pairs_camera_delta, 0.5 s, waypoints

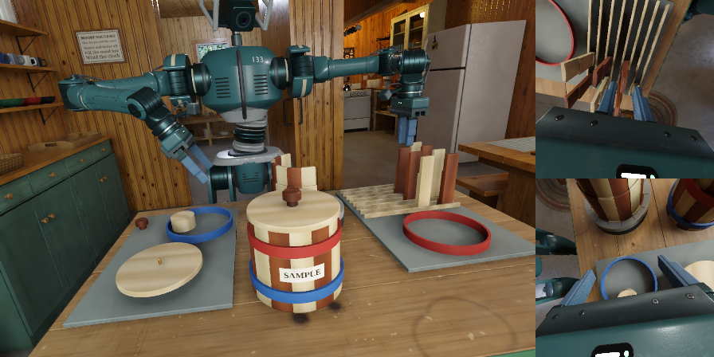R -158 -21 731, 61 73 31, 11 31 -94, 110. L 397 -111 831, 7 94 32, -12 -31 94, 28. Base. Camera 372, -8 -94 -32

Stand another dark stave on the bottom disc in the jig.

R: position x=+0 y=+0 z=+0 | L: position x=+4 y=+41 z=+13 rotation rx=-0.2 ry=+0.3 rz=-0.6 | base forward=+0 left=+0 turn_left=+0.0
